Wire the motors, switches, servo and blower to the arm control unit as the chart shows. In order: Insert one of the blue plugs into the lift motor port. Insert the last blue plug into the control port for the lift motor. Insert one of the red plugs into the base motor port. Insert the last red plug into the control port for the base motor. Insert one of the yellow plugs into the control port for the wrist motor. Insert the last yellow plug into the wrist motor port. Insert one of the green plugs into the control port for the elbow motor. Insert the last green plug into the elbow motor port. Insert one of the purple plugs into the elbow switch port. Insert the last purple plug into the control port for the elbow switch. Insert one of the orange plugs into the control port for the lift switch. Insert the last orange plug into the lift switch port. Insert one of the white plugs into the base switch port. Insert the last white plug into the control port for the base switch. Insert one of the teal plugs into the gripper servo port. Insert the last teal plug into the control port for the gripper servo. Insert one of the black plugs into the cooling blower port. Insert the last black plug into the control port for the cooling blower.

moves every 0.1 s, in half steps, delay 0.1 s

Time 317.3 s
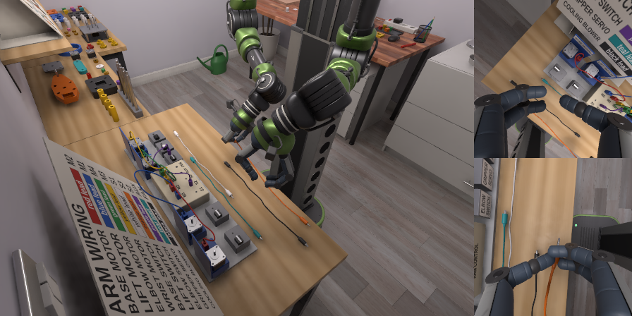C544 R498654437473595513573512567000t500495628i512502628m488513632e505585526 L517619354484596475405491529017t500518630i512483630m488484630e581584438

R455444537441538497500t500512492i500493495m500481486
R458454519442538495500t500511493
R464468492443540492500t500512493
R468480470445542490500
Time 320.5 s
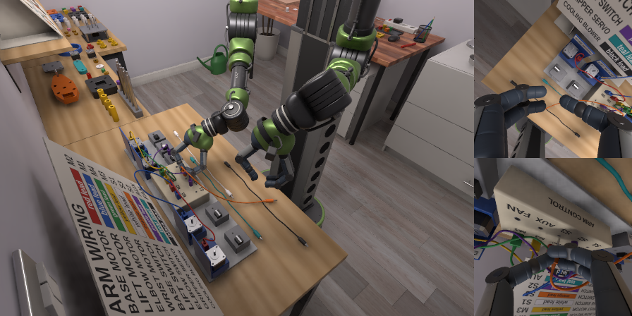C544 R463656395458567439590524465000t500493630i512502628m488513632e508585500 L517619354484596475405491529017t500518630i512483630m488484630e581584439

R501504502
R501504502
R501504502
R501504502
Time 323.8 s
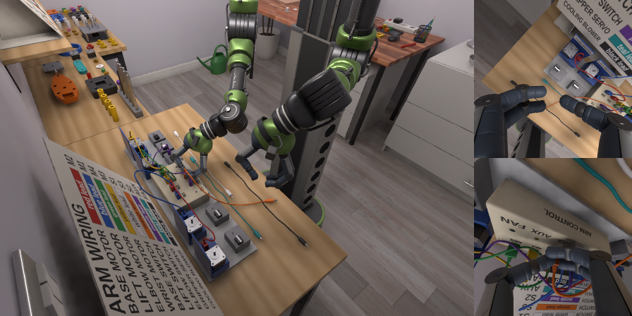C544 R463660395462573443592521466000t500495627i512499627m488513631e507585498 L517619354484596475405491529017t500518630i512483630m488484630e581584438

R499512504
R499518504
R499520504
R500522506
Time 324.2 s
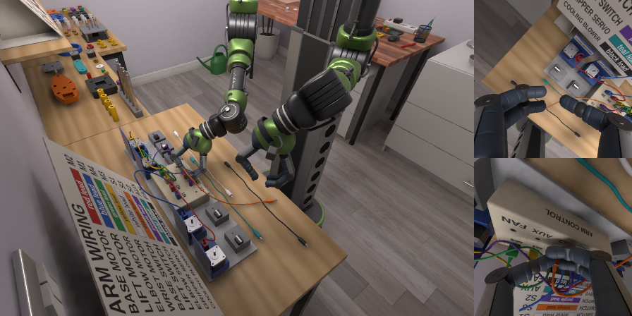C544 R463660395462573443591521465000t500495627i512499627m488513631e507584498 L517619354484595475405491529017t500518630i512483630m488484630e581584438

hold
hold
hold
hold
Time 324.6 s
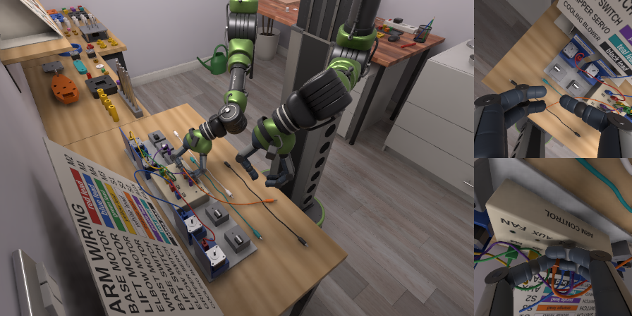C544 R463660395462573443591521465000t500495627i512499626m488513631e507584497 L517619354484596475405491529017t500518630i512483630m488484630e581584438

R500510506
R500506508
R500504508
hold
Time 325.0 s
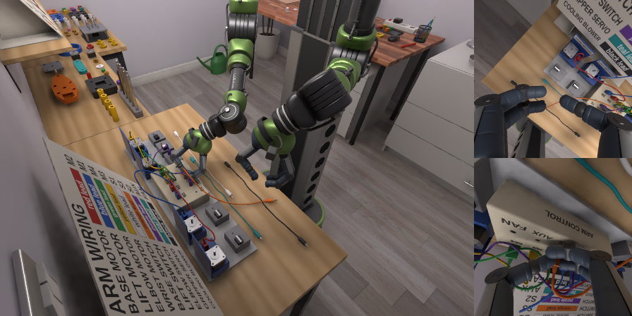C544 R463660395462573443592521466000t500495627i512499626m488513632e507585498 L517619354484596475405491529017t500518630i512483630m488484630e581584438

R500510506
R500516506
R500520506
R500524508
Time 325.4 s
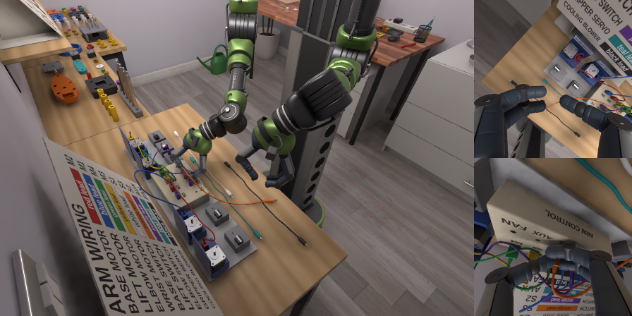C544 R463661395462573443592521465000t500495627i512499626m488513632e507584497 L517619354484595475405491529017t500518630i512483630m488484630e581584438

hold
hold
hold
R501508504
R501500504500500500500t500511493i500497498m500487493
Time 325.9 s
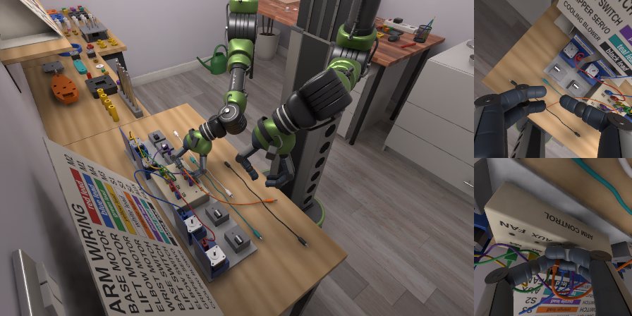C544 R463661395462573443592520465000t500495627i512499626m488513632e507584497 L517619354484596475405491529017t500518630i512483630m488484630e581584438

R502498501t500504498i500499499m500495498
Rt500499500i500501500m500501500
Rt500498500i500502500m500502500
R501500502t500496500i500503500m500503500
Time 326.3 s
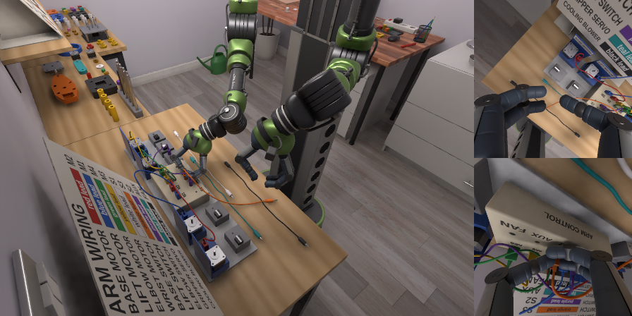C544 R463661396463573443592520465000t500494627i512500627m488515632e507585498 L517619354484596475405491529017t500518630i512483630m488484630e581584438

Rt500496500i500504500m500504500
Rt500491501i500514502m500507499
Rt500492502i500518503m500504499
Rt500493502i500520504m500500499
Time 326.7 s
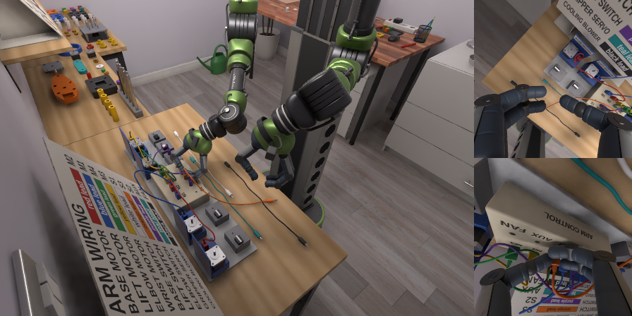C544 R463661395463573443592520465008t500488627i512506626m488519631e507585498 L517619354484596475405491529017t500518630i512483630m488484630e581584438

Ri500517504m500497499
R503502503t500498501i500513504
R504496505i500510504m500498500 L501502504497506497500
R507486508 L502506506491512492500
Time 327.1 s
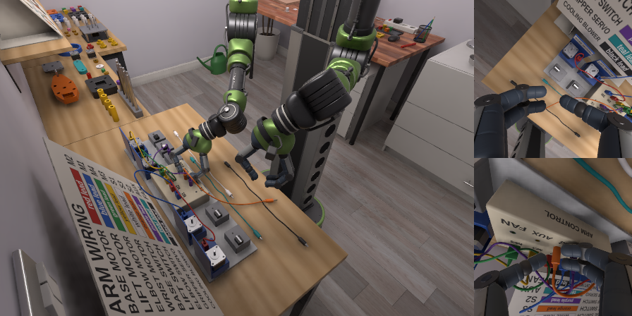C544 R463660395463573443592520465020t500483629i512521629m488518630e507585498 L517619354484595475405492530017t500518630i512483630m488484630e581584438

R511470515i500506504 L504512511481522487500
R517452522i500501502 L505516515473532481500
R532438536i500493499 L506520521467542475500
R548436548i500491498 L506522521462550470500
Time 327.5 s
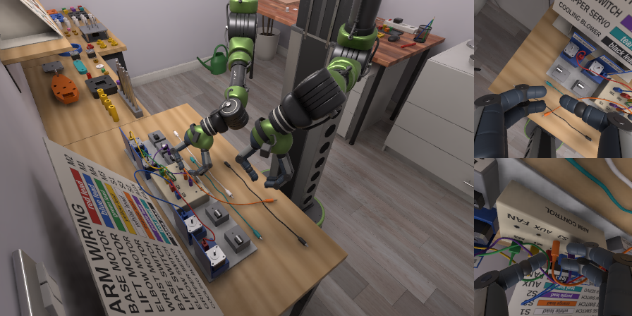C544 R465655398463573443592520465022t500482629i512526633m488517631e508585505 L518621356488593466410504543017t500518630i512483630m488484630e584584441

R569446561i500492498 L507524523461556468500
R579460568498502501500 L505522522461560468500
R580476570497504497500 L506522521465560467500
R570486564495508491500 L506524521467560468500
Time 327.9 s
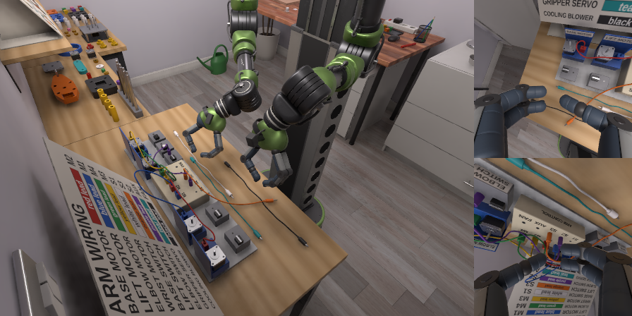C544 R477645408462573443591520465018t500482629i512518631m488517631e508586518 L519625359490585448433533566017t500518630i512483630m488484630e590582444

R546494555490518482500 L506524521469562468500
R521500542486526475500 L506524521469562468500
R494504529479538467500 L508524520471562465500
R473506521476546461500 L508524520472562465500
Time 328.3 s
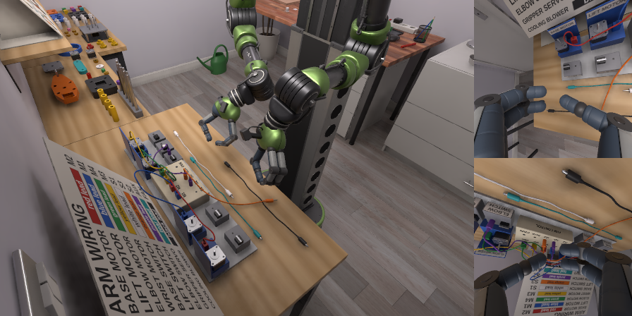C544 R485644417463573442588507453018t500482629i512517631m488517631e507585524 L520630362484576437470557576017t500518630i512483630m488484630e596581445

R461504516473550458500 L508524520474564464500
R458504513472552456500 L506524521477564465500
R458500513471554459500 L506524519479564465500
R458498513471556461500 L505524517481564464500
